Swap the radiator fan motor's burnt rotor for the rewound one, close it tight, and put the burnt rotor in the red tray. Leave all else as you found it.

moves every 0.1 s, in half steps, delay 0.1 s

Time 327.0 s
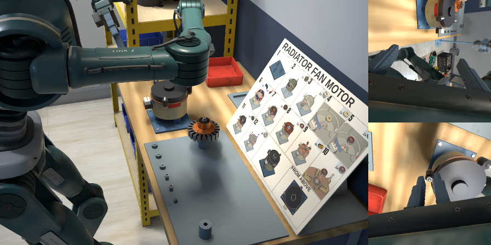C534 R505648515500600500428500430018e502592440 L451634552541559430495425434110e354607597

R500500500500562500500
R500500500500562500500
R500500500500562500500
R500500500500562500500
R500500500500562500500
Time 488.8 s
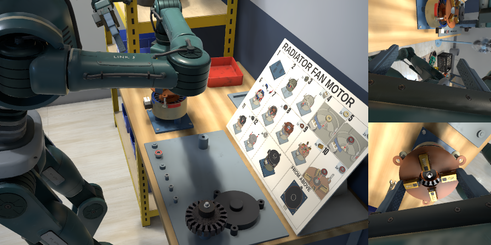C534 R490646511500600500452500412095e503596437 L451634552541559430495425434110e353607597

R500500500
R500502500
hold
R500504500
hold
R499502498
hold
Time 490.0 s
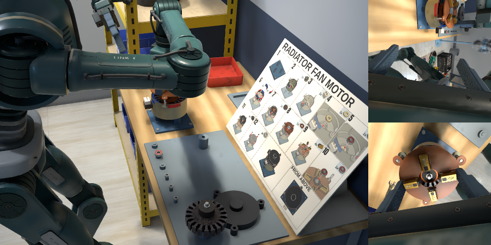C534 R490648510500600500452500412095e503596437 L451634552541559430495425434110e353607597

hold
R499502498
hold
R500502500
hold
hold
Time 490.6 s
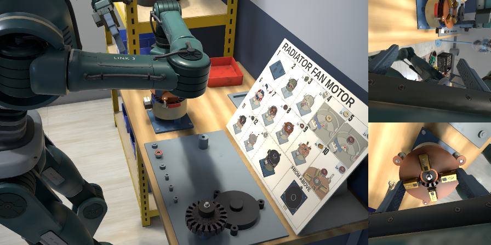C534 R490648510500600500452500412095e503597436 L451634552541559430495425434110e353607597

R498502501
hold
R500502500
R500502500
R500504500
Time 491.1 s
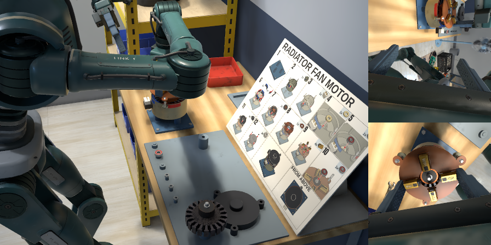C534 R490649510500600500452500412095e503597437 L451634552541559430495425434110e353607597

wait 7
R500500500
R500502500
hold
R499502498
R499502498
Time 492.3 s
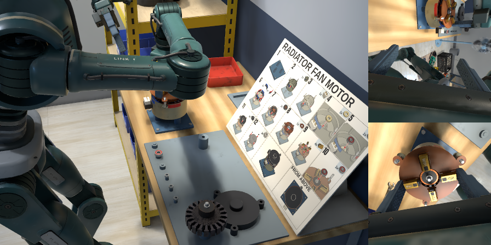C534 R490649510500600500452500412095e503598437 L451634552541559430495425434110e353607597

hold
R500502500
hold
R501502502
hold
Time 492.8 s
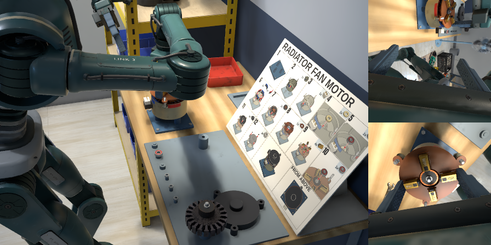C534 R490650510500600500452500412095e503598436 L451634552541559430495425434110e353607597

R500502500
R500502500
hold
hold
R500500500
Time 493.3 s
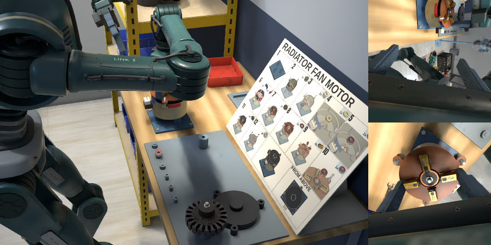C534 R490651510500600500452500412095e502598437 L451634552541559430495425434110e353607597

R501502502
hold
R500502500
hold
R497502500
hold
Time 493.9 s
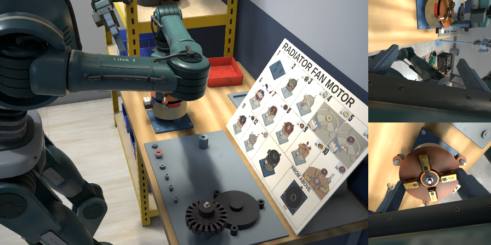C534 R490651511500600500452500412095e502598437 L451634552541559430495425434110e353607597

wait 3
R500500500
hold
R500502500
hold
R500502500
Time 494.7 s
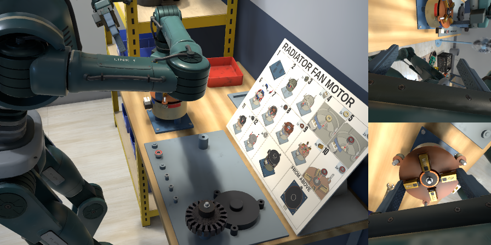C534 R490652511500600500452500412095e502598437 L451634552541559430495425434110e353607597

R500502500
R500502500
R500502500
R499502498
R499502498
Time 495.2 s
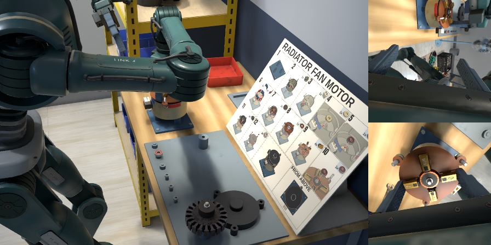C534 R490652511500600500452500412095e502599437 L451634552541559430495425434110e353607597

R500502500
R500504500
hold
R499502498
hold
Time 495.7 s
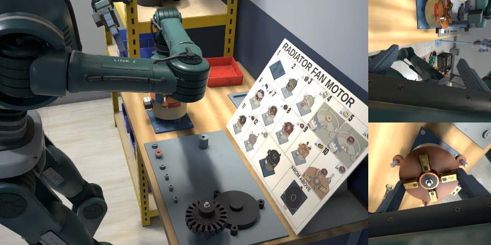C534 R490653510500600500452500412095e502599436 L451634552541559430495425434110e353607597

hold
R499502498
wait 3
R497502500
hold
R499504498
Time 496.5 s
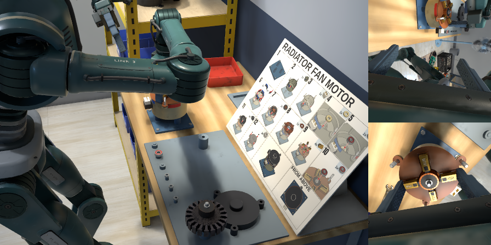C534 R490654510501600500452500412095e502599436 L451634552541559430495425434110e353607597

hold
hold
R500504500
hold
R499506498
hold
R500500500
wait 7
R501502502
hold
hold
R500502500500500500514
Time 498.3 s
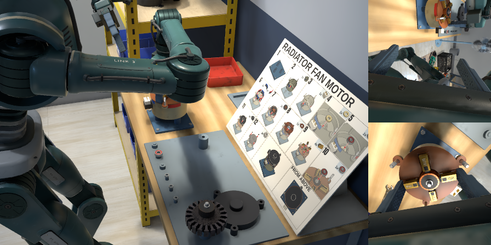C534 R490654510500600500452500412095e502600436 L451634552541559430495425434110e353607597

R500502500500500500508
hold
hold
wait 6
R502490499
R500480497
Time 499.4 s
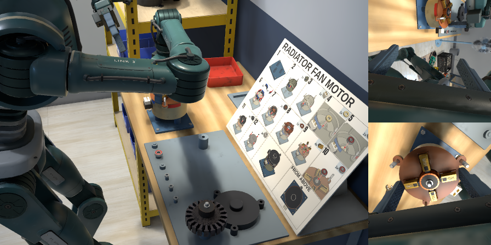C534 R490654511500600500452500412103e502600437 L451634552541559430495425434110e353607597

R499472498
R498472501
R500474503
R500478503
R500486500
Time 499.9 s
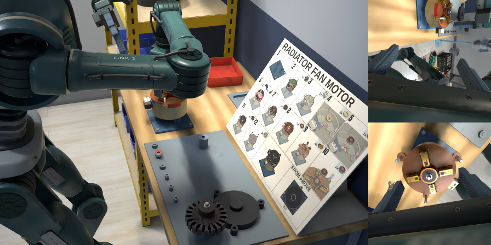C534 R490647510500600500452500412103e503596437 L451634552541559430495425434110e353607597

R500494500
hold
hold
R500488497500500500496
R498476491500496500485
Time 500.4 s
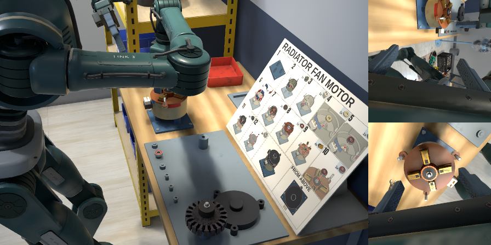C534 R490645510500600500452500412103e503595437 L451634552541559430495425434110e353607597

R497476474500486500500
R496484454500476500486
R497494443500470500500
R496500441500468500488
R495502440500468500500
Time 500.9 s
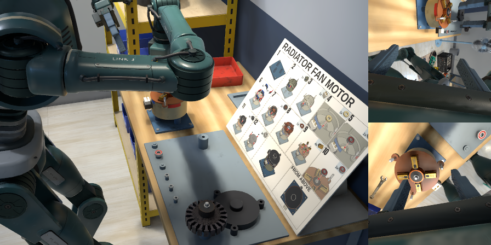C534 R489641500501600500469500405073e504593429 L451634552541559430495425434110e353607597

R493502441498468501487
R492502440498468501500
R495504440498470501487
R496506439500470500500
R493510438500470500493
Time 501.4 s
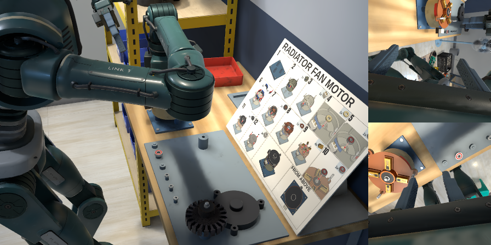C534 R488642484500600500498500400046e503594413 L451634552541559430495425434110e353607597

R493524444500474500500
R491542448498476501495
R488554450498480501500
R488562450500482500497
R493564459500484500500
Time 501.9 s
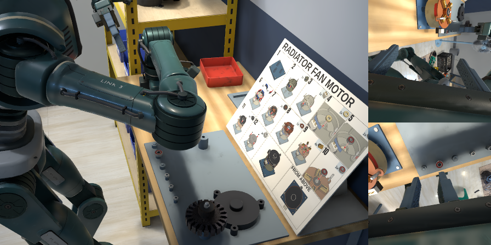C534 R485652469500600500521500402032e499598397 L451634552541559430495425434110e353607597

R497558471499488498500
R497548484
R496536493
R499524498
R500516500
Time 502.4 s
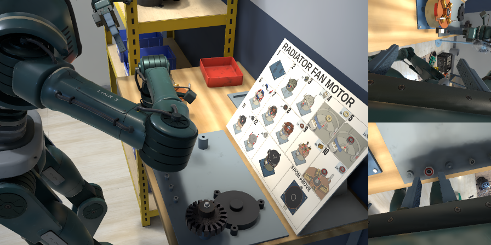C534 R484665464501600500528500404032e495604390 L451634552541559430495425434110e353607597

R500508500
hold
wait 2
R501504502
R501510502
R500510500
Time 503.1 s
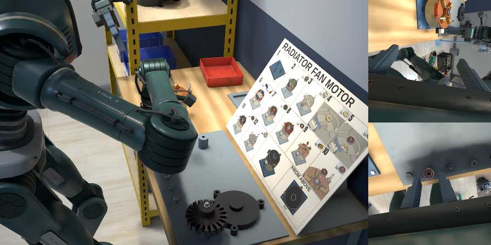C534 R484666464501600500528500404032e494605390 L451634552541559430495425434110e353607597

R500508500
R500508500
R500508500
R500508500
R501508502
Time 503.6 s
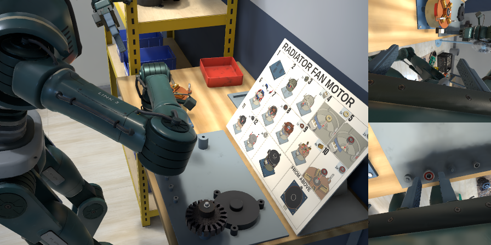C534 R484669464500600500528500404032e494606390 L451634552541559430495425434110e353607597

hold
hold
hold
R500502500
R500506500
R500508500
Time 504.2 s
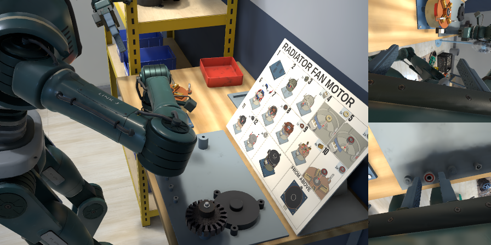C534 R485670464501600500528500404032e494607390 L451634552541559430495425434110e353607597

R501508502
R501506502
R500506500
R502506499
R502506499
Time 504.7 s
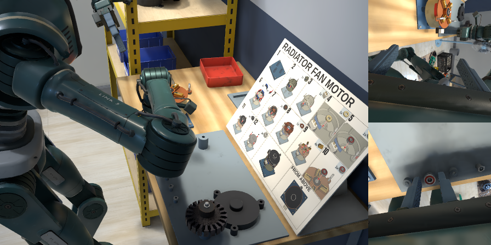C534 R485672464500600500528500404032e494608390 L451634552541559430495425434110e353607597

R500506500
hold
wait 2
R501500502500500500477
hold
hold
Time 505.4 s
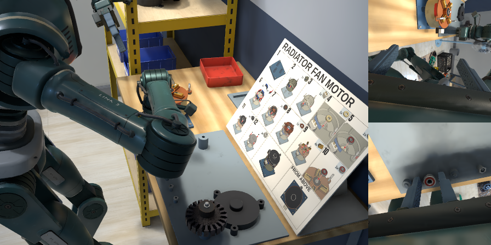C534 R485673464501600500528500404032e494608390 L451634552541559430495425434110e353607597

hold
hold
hold
hold
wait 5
R500482500
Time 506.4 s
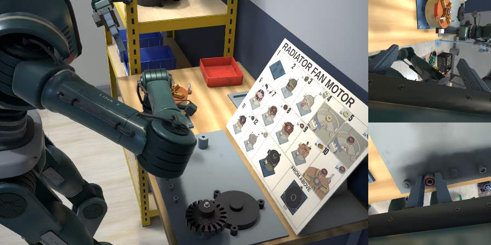C534 R485673464501600500528500404021e494608391 L451634552541559430495425434110e353607597

R500464503
R500444510
R501430520
R503426532
R505432540
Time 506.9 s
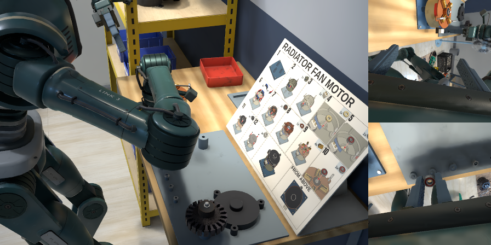C534 R485662466501600500528500404021e496604392 L451634552541559430495425434110e353607597

R506434545e524464548
R507436546
R508446553
R507462562
R510478575
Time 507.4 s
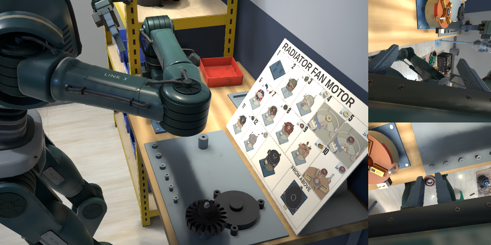C534 R486645479500600500528500404021e502595405 L451634552541559430495425434110e353606597

R509494580
R509500583
R509502580
R510502572
R510502559
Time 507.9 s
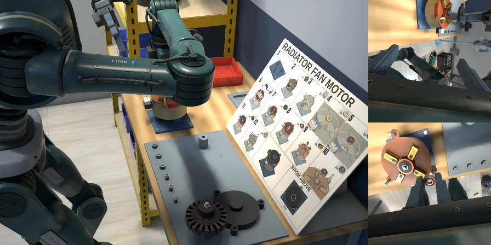C534 R489642500500600499528499404021e504594427 L451634552541559430495425434110e353606597

R507506543
R504510527
R503512513
R503512503
hold
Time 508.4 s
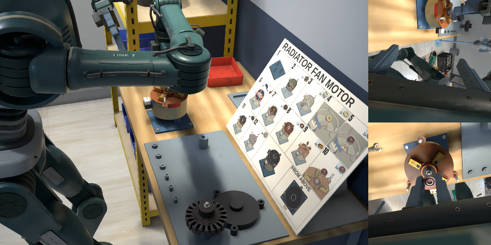C534 R490644510501600500528500404021e503594437 L451634552541559430495425434110e353606597

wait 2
R500500500
R500502500
hold
R498504501
R500504503
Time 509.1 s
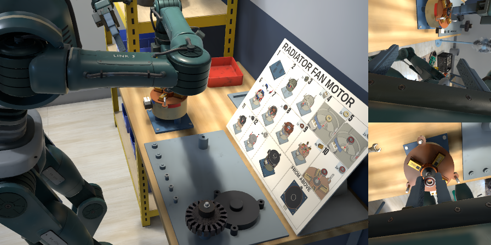C534 R490645510501600500528500404021e503595436 L451634552541559430495425434110e353606597

R500504503
R500504500
hold
R499504498
R499504498
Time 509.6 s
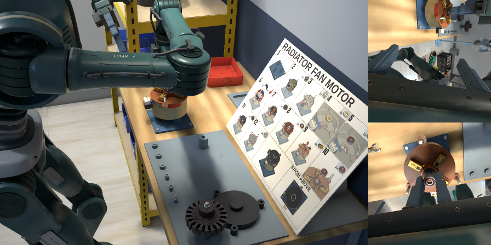C534 R490646510501600500528500404021e503595437 L451634552541559430495425434110e353606597

R500504500
R502504499
R502506499
hold
hold
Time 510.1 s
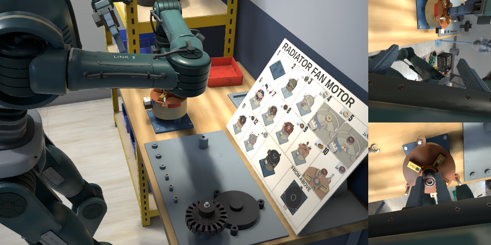C534 R490647510501600500528500404021e503596436 L451634552541559430495425434110e353606597

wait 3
R500502500
R501502502
R501502502
hold
R500502500
hold
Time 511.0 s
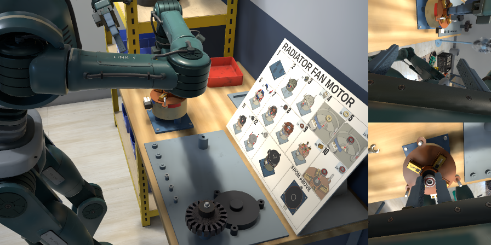C534 R491648510501600500528500404021e503596436 L451634552541559430495425434110e353606597

R500502500
R500504500
hold
hold
R500502500
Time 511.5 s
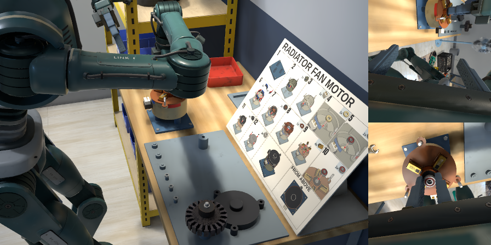C534 R491649510501600500528500404021e503597436 L451634552541559430495425434110e353606597

hold
R502502499
R502502499
R500502500
hold
R498504501
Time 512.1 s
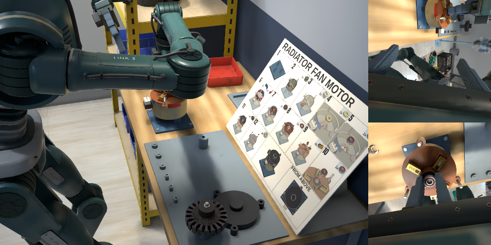C534 R491649510501600500528500404021e503597436 L451634552541559430495425434110e353606597

hold
hold
R501502502
hold
R500502500
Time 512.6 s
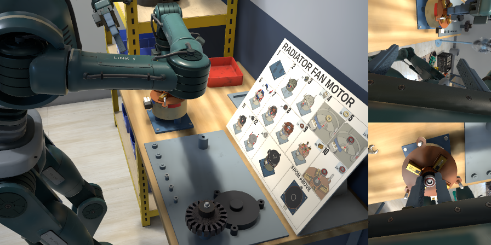C534 R491650510501600500528500404021e503597436 L451634552541559430495425434110e353606597

R500502500
R500504500
hold
R500502500
hold
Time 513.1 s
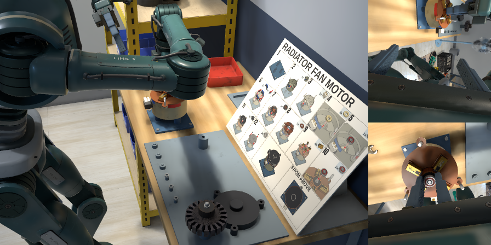C534 R491651510501600500528500404021e502598436 L451634552541559430495425434110e353606597

R500502500
R500504500
hold
R500506500
hold
hold
R500500500
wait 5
R500500500500500500514
R500500500500500500512
hold
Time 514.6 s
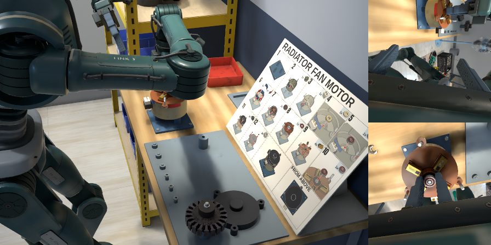C534 R491651510501600500528500404027e502598436 L451634552541559430495425434110e353606597

hold
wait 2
R500490500
R500480500
R499476498
R499480498
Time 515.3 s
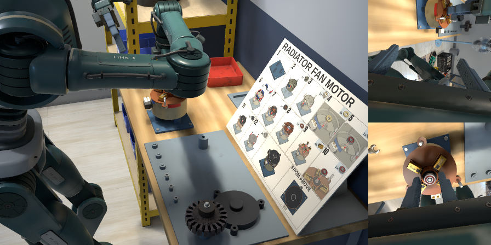C534 R491648510501600500528500404033e503596436 L451634552541559430495425434110e353606597

R500488500
hold
hold
hold
R502488493500500500505
R507478484500500500503
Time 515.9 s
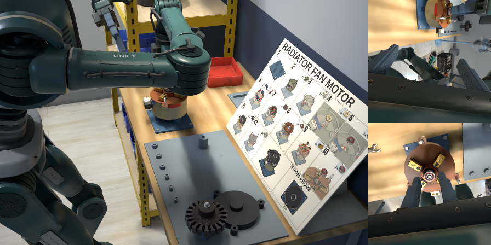C534 R490646510501600500528500404033e503595437 L451634552541559430495425434110e353606597

R516482463
R526492443
R531498428
R535502422
R536504424
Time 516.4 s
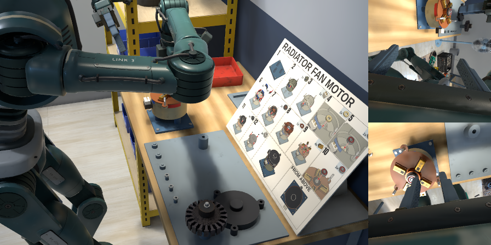C534 R496642499501600500528500404036e504593424 L451634552541559430495425434110e353606597

R539502424498500501503
R537500426
R536498424
R533500424500500500500
R532504422
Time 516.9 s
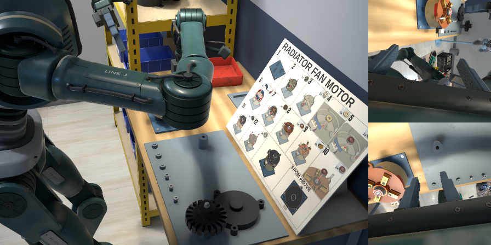C534 R506642478500600500528500404039e502593404 L451634552541559430495425434110e353606597

R532504422
R533504421500500500505
R533502421
R536502418500500500503
R535504417
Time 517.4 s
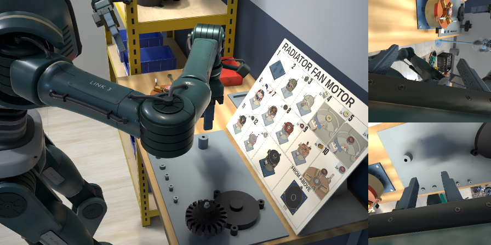C534 R515643457500600501528501404044e494593385 L451634552541559430495425434110e353606597

R535510417
R534516418
R529520422
R526524424
R524526428
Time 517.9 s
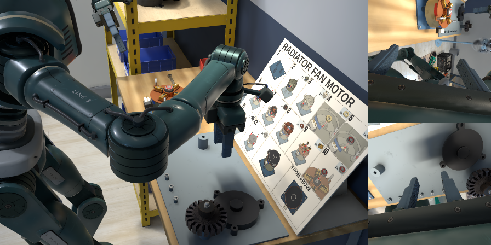C534 R524646435500600501528501404042e484593371 L451634552541559430495425434110e353606597

R524528428
R524530431
R519538448
R514546470
R507546489
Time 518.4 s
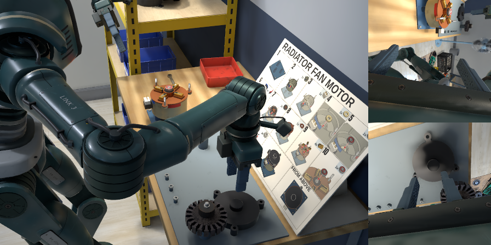C534 R530655417500600501528501404042e477594364 L451634552541559430495425434110e353606597

R500538500e504504505
R498528501
R501516502
hold
hold
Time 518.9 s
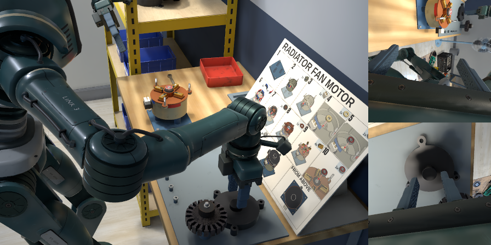C534 R531664416500600501528500404042e477596365 L451634552541559430495425434110e353606597

hold
R500502500
R500504500
R499508498
R499508498
R499508498
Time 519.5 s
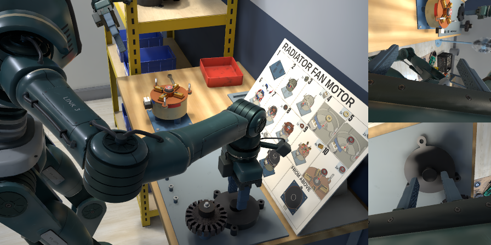C534 R531665416500600501528500404042e477596365 L451634552541559430495425434110e353606597

R500508500
R500508500
R500508500
hold
R500502500
